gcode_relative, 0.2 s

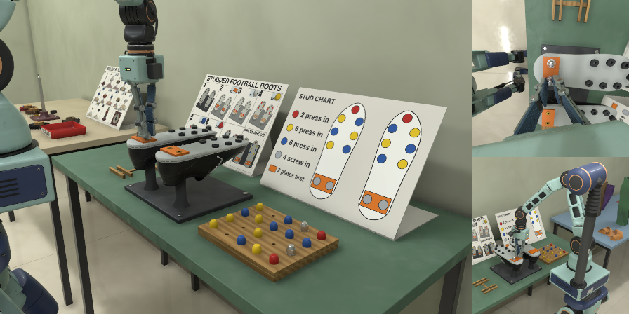R 389 151 171, 0 0 -100, 93 36 0, 14. Base. Camera -37 -772 404, 58 76 -30, 79 -61 0

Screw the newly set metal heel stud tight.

G91 G1 X0.5 Y0.7 Z-0.1 A0.2 B0.4 C-23.9 S0.0
